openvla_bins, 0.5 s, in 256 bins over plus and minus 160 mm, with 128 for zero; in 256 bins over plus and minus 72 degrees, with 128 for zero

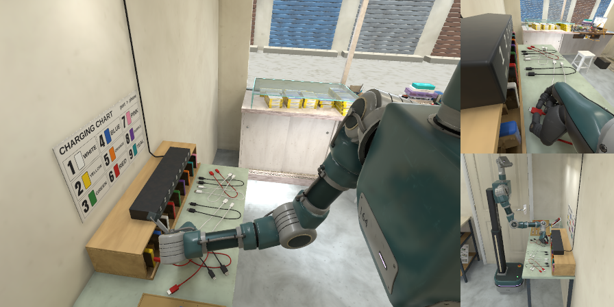R -182 294 869, -44 54 72, 61 -41 68, 1, tips 18 34 106, 18 58 108, 7 44 68, -9 40 61, -21 40 55. Base. Camera 731, 3 -84 -54

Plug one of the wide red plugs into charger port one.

128 125 126 128 128 128 0 128 128 129 128 129 128 128 129 126 127 129 126 128 129 127 128 128 128
